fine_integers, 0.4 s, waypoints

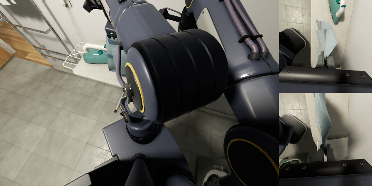R 295 301 1245, 14 21 -97, 68 69 25, 7. L 129 469 1243, 14 21 -97, 69 69 24, 6. Camera 0 57 1584, 20 39 -90, 89 -46 0
29497,30070,124528,11640,28387,3844,732,12932,46856,124346,11654,28415,3830,571

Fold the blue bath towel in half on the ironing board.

29169,29829,124714,11674,28451,3691,597,12619,46666,124535,11694,28502,3611,257
